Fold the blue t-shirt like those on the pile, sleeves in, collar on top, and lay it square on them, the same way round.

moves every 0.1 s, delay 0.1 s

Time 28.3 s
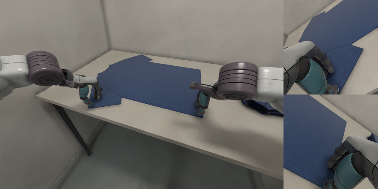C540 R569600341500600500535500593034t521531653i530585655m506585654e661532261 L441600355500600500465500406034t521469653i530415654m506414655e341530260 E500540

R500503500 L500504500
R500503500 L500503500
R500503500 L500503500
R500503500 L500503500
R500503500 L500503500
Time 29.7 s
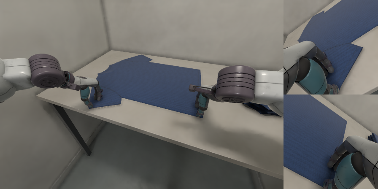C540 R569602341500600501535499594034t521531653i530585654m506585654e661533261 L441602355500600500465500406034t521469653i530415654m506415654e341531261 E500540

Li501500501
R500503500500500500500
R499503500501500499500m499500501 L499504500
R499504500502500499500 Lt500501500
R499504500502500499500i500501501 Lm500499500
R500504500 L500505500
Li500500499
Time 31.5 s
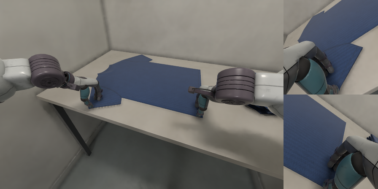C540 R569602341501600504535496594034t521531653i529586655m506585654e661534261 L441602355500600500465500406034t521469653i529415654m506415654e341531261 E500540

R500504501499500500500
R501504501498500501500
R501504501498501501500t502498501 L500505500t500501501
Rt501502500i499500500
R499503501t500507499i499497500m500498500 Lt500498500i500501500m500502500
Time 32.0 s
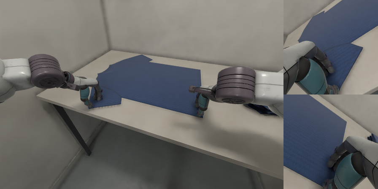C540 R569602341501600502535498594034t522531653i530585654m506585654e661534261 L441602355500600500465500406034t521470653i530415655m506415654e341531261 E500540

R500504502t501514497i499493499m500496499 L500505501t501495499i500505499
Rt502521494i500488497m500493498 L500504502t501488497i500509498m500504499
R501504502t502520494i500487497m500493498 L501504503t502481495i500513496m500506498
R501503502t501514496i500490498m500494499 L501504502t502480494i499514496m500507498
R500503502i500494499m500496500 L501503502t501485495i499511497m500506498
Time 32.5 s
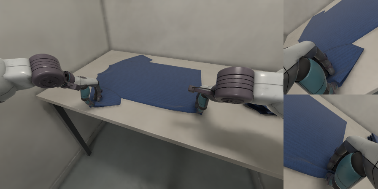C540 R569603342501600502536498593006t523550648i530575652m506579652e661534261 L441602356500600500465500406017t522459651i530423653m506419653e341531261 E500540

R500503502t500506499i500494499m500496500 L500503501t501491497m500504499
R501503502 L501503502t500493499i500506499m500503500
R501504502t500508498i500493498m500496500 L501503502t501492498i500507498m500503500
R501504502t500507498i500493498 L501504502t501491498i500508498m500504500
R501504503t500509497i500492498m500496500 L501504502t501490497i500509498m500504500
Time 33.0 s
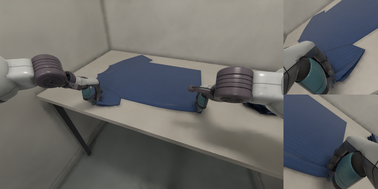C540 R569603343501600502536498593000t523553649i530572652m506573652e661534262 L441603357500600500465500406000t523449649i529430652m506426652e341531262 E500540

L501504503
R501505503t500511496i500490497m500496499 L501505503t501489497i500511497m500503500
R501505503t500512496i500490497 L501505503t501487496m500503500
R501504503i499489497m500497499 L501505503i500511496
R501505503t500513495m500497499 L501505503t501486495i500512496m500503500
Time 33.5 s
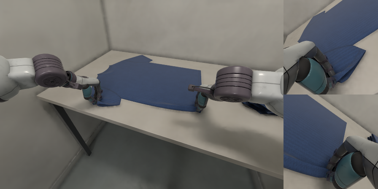C540 R569603344501600502536498593000t523553649i530572653m506570652e661534262 L441602358500600500465500406000t523449650i530431653m506431652e342531263 E500540

R502505503i499488496 L501505503t501486495i500513496
R502505503t501514495m500497499 L501504503m500502499
Lt501484494i499514495m500502499
R501504502 L501505502
Rt501515494m501497499
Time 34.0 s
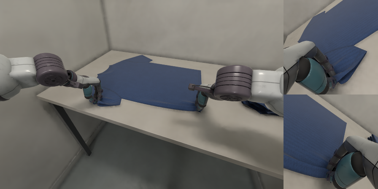C540 R570603345501600502536498593000t523553650i529571653m506568652e661534262 L442602358500600500465500406000t524449651i530431654m506434651e342531264 E500540

Ri500487495
R500505501
Li500514495m500501500
hold
Lt501483494
L500504501i499515495
R501504501 L500502501
R501503501 L500497501t501482493i499515494m500501500
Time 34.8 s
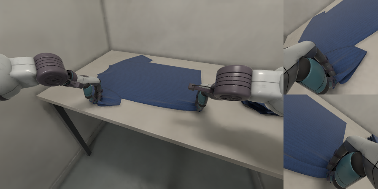C540 R570603345501600502536498593000t523553650i529571653m507568652e661534262 L442602359500600500465500406000t523449651i530431654m506435651e342531264 E500540

R501501501 L501491502t501481493i499516494m500502500
R501500501499500500500 L501486503
R501498501 L501483504
R500496501 L501481505t501481492i500517493m500502499
R500495502499500500500 L502479506
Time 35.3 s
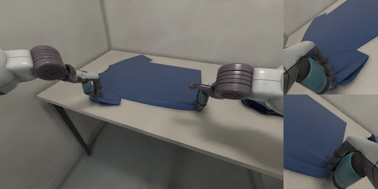C540 R570602345501600501536499593000t523553650i529572653m507568652e661534261 L442596359500600500465500406000t523449652i529431655m506437651e342529264 E500540

R501495503 L503479507499500500500t502480492
R502495503499500501500 L504480509
R502495503498500501500 L505479512499500501500e507488510
R502495504498500501500 L505478514498500501500i500518493e510485513
R502494505498500501500 L506478517
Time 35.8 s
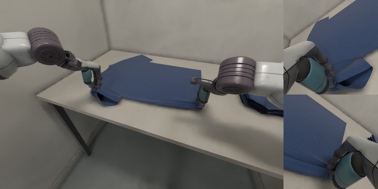C540 R571599346500600499536501593000t523553650i529572653m507568652e661533261 L444585364499600498465498406000t523449652i529431655m506437651e345525267 E500540

R502494506498500501500 L507479520498500501500
R502494508498500501500 L507480522
R502495508497500501500 L508481524499500501500
R502494509497499501500 L509482526498499501500
R503494509497500501500 L511483528498499501500e521486523
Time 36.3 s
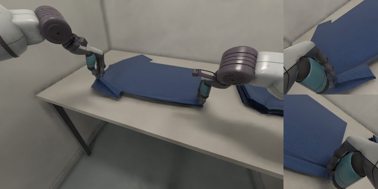C540 R572596349498600494535506593000t523553650i529572653m507568652e660531262 L448574375498600495465495406000t523449652i530431655m506438651e351519276 E500540

R504495509497500501500e497495504 L512485529498500501500
R505496510496500502500e497494504 L513487531498500501500
R504495511496500502500 L513488535498500501500
R504498511496500502500 L513493537497500501500
R504498512496500501500 L514494537498500501500
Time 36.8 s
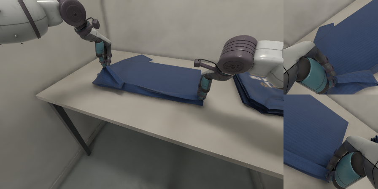C540 R574593354495599488535513593000t523553650i529572653m507568652e659529264 L454566391497599490465489407000t523449652i530431655m506438651e364512289 E500540

R504500512496500501500 L514497536498500502500e532496527
R504500511496500502500 L514498536498500502500e534495526
R504499511496500502500 L514501536498500501500
R504500511496500502500 L513505534498500501500
R503500511497499501500 L512507534498500501500
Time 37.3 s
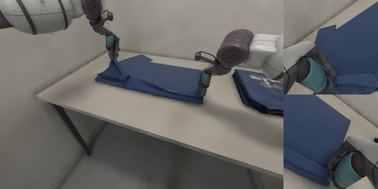C540 R575592360492598480534521591000t523553650i529572653m507568652e657528268 L461566409495599484466483408000t523449652i530431655m506438651e381511304 E500540

R504501510497499501500 L512509533498500501500
R504501509497500501500 L512512531499500502500e535506520
R504502508497500502500 L511513528499500502500e534505518
R504502508497500501500 L510514526499500501500
R503503508497500501500 L508516525499499501500
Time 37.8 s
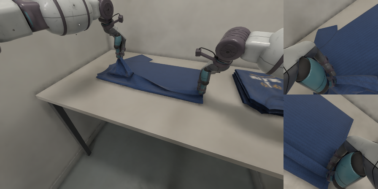C540 R577593364490596474533528590000t523553650i529572653m507568652e655529271 L467571425493598479466478409000t523449652i530431655m506438651e400516315 E500540

R502505507497500501500 L507520523499499501500
R502505507498500501500 L508520521499500501500
R503504506498500501500 L508520517
R502504505 L506520514500500501500
R502504504499500500500 L504521513500500501500
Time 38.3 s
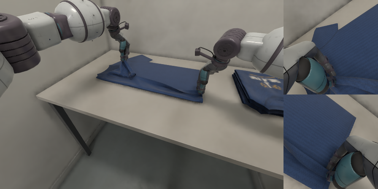C540 R579596368489595469533533589000t523553650i529572653m507568652e653529273 L471581436492597477466475409000t523449652i530431655m506438651e416523322 E500540

R501505503499500500500 L504520512
R501505503 L504520510500500500500
R501504502 L503518507
R500503501499500500500 L502517505500500501500e511507503
R500503501 L501516503500500501500e508506502
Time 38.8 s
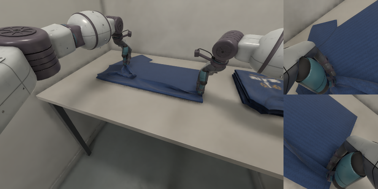C540 R579598369488594468533534588000t523553650i529572653m507568652e653530275 L473591441492597476466474409000t523449652i530431655m506438651e426530325 E500540

R500504501 L501515502e505506502
L500515502
R500503499 L499512501
hold
hold
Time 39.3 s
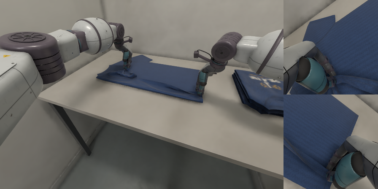C540 R579599369488594467533535588000t523553650i529572653m507568652e652531275 L473598442491597476467474409000t523449652i530431655m506438651e429534326 E500540

hold
hold
hold
R501500503 L500501501
R503501506 L500501502
R503501507 L501501503
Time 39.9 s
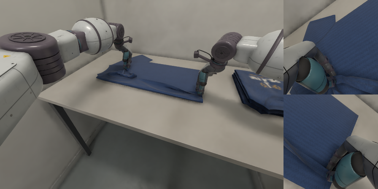C540 R580599370488594468532534588000t523553650i529572653m507568652e652531275 L473598442491597476467474409000t523449652i530431655m506438651e429534326 E500540

R503501507 L502500504
R502500507 L502500504
R502500507t501512495i500489496 L502500503
R502500507t500507498i500492498m500499500 L501500503t500487495i499513495m500498501
R503500506t500505498i500494498m499500500 L500500504t499498499i499505498m500494503
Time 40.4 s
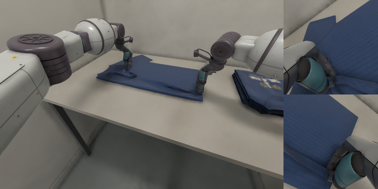C540 R581600374488594467532535588000t523553650i529572653m507568652e651531277 L474599444491597476467474409000t523449652i530431655m506438651e433535327 E500540

R503500506t499501500i500496499m499502501e498496502 L501500504t498509502i500496500m500488504
R502500506t499495502i500499500m500504502 L502501504t498506502i500499500m500493503
R502500506t498487503i500506501m500509502 L503500504t499510502i500494500m500493501
R502501505t499490502i500503501m500504501 L502502503t500503500i500498500m500499500
R502500506t499490501i500506500m500506500 L502501504t500505500i500495500m500496500
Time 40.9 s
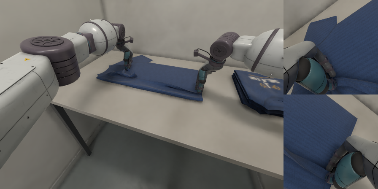C540 R582601377488594467533535588008t522545653i530574654m506574654e650531279 L474599446491597476467474409009t521457654i530427655m506427654e439537328 E500540

R503500507t500492500i500506500m500506500 L501500505t500506500i500494500m500493500
R505498510t500490500i500510500m500510500 L502497507t500509500i500491500m500490500e532505502
R506496514 L503494506t500509500i500491500m500490500
R507496516e494497508 L503496503
R506495516 Le523501499
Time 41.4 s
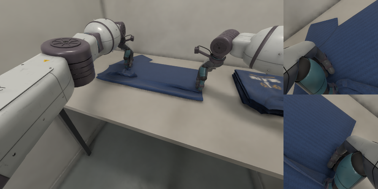C540 R584599382488594467532535588032t521532653i530584655m506585654e648531280 L475597448491597476467474409030t521467653i530417655m506416654e450538328 E500540

R502497510 L498500500e520502499
R500498504 Le522500498
hold
hold
hold
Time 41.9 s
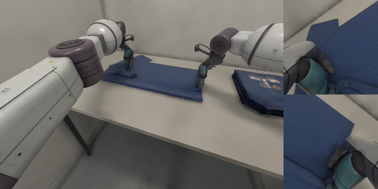C540 R586598386488594467532535588033t521531653i530585655m506585654e646529283 L475597449491597476467474409033t521469653i530415655m506415654e456538328 E500540

hold
hold
L501500499
hold
R500498500501500500500 L499498501
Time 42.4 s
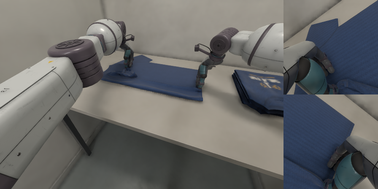C540 R585598386488594468533534588033t521531653i530585655m506585654e646529283 L476597449491597476467474409033t521469653i530415655m506415654e455538328 E500540

R499493499503500500500 L499493501503500499500
R498488498505500499500 L500488500505500498500
R497484497506500498500 L496485498506501497500
R496481496507500497500 L498482498507501496500
R500480499508501497500 L498481496507500496500
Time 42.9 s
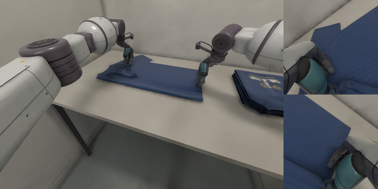C540 R585593385490596475533527590033t521531653i530585655m506585654e649528280 L475593449493598483466481408033t521469653i530415655m506415654e439538327 E500540

R502479504507501497500 L498479491506500497500
R503477507507500498500 L496477487505500497500
R503477509507500498500e501490496 L495476485504500497500e462489490
R504478509507500497500 L494478485504500498500e466488490
R504478510507500497500 L495478485504500498500
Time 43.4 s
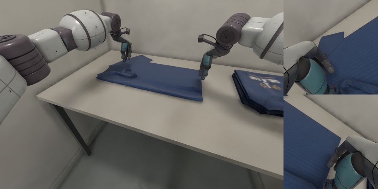C540 R586582388494599488535513593033t521531653i530585655m506585654e650526277 L474582444497600493465492407033t521469653i530415655m506415654e416535323 E500540

R504479510508500497500 L494480485503500498500
R503478510508500497500 L495477486504500497500
R502482507506500498500 L496482488503500498500
R501490504503500499500 L498490493
hold
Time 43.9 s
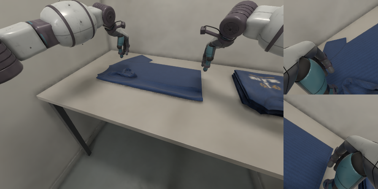C540 R588572393499600500535501594033t521531653i530585655m506585654e650523277 L471571437500600500465500406033t521469653i530415655m506415654e401531318 E500540

hold
hold
L499500500
hold
R499499499 L498499500
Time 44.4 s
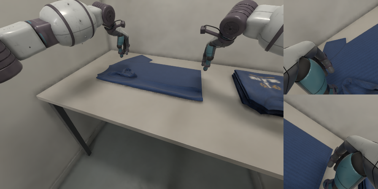C540 R588572394499600500535500594033t521531653i530585655m506585654e650523277 L471571437500600499465499406033t521469653i530415655m506415654e401530318 E500540

hold
hold
hold
L499501498500499500500t501503500i500498500m500498500
L497502495500496500500t501506500i500494500m500495500
L494504491501492500500t500508500i500492500m500492500
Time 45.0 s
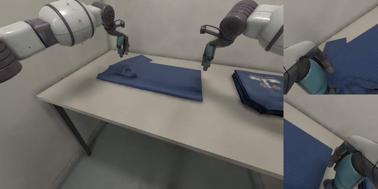C540 R588571393499600500535500594033t521531653i530585655m506585654e650522277 L471571437500600499465499406034t521469653i530415655m506414654e400530317 E500540

L492505487501489500500m500494500e483495492
Re499496500 L491508483500487500500t500504500e481494490
L490508481500485500500
R500499500 L490510480500483500500
L489509480500482500500
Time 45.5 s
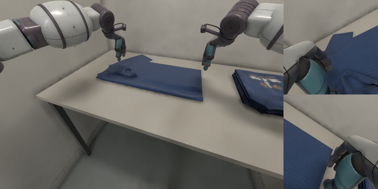C540 R588571393499600500535500594033t521531653i530585655m506585654e650521276 L467574430500600500485500401050t521477653i530407655m506407654e392528313 E500540

L489510480500483500500
L489509480499484500500
L490508483499486501500e493496495
L492507486499488501500e495496496
L495505490499491501500e498497498
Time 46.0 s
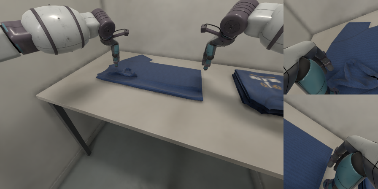C540 R588571393499600500535501594033t521531653i530585655m506585654e650521276 L461578420500600501515501401050t521477653i530407655m506407654e385527309 E500540

L496505493499494500500
L498501498500497500500
hold
hold
hold
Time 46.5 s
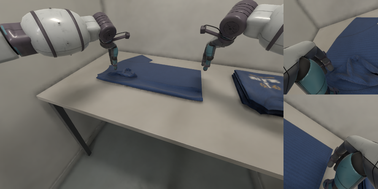C540 R588571393499600500535500594033t521531653i530585655m506585654e650521276 L459581417500600501525501403050t521477653i530407655m506407654e384528308 E500540

hold
hold
L501500500
hold
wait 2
L498511499
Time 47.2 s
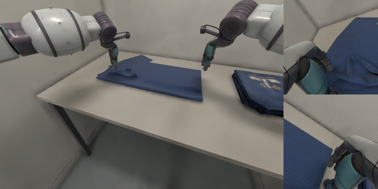C540 R588571393499600500535500594033t521531653i530585655m506585654e650521276 L460580417500600501524501403050t521477653i530407655m506407654e384528308 E500540

L496522499
L495528498499500500500
L495525499e497509499
L495525498e497508499
L496523499500499500500
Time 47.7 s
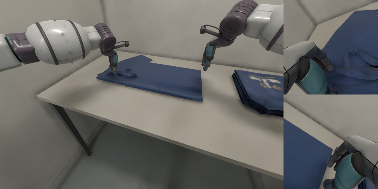C540 R588571393499600500535500594033t521531653i530585655m506585654e650521276 L458591416500600500525500403050t521477653i530407655m506407654e382532308 E500540

L500518500
L503511502500500500500
L504508503
L504507503
L506504504
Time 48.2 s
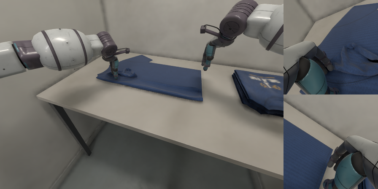C540 R588571393499600500535500594033t521531653i530585655m506585654e650521276 L458599417500600500525500403050t521477653i530407655m506407654e383536309 E500540

L509501507
L511500508
L512501508
L510501508
L510500508e512497507
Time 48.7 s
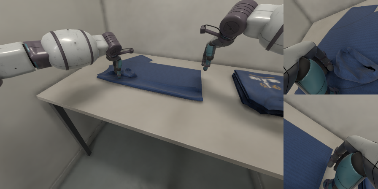C540 R588571393499600500535500594033t521531653i530585655m506585654e650521276 L463600421500600500525500403050t521477653i530407655m506407654e388537312 E500540

L511500508
L511499508
L511499508
L510499509
L510500509
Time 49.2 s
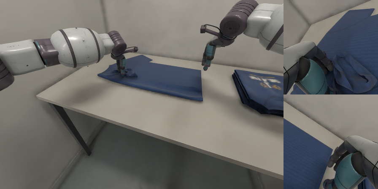C540 R588571393499600500535500594033t521531653i530585655m506585654e650521276 L468599425500600499525500403050t521477653i530407655m506407654e394536315 E500540

L511500508
L511501507
L511500508
L511500508
L511500508
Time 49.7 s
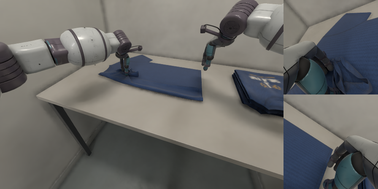C540 R588571393499600500535500594033t521531653i530585655m506585654e650521276 L474599429500600499525500403050t521477653i530407655m506407654e401537318 E500540

L512501508e515498506
L510500508
L507499505
hold
hold
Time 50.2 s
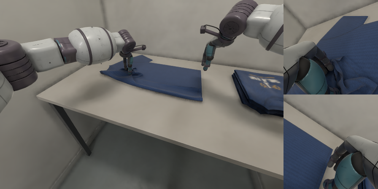C540 R588571393499600500535500594033t521531653i530585655m506585654e650521276 L479599432500600499525500403050t521477653i530407655m506407654e407537321 E500540

hold
hold
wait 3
L496501497
L493501495
L490500494
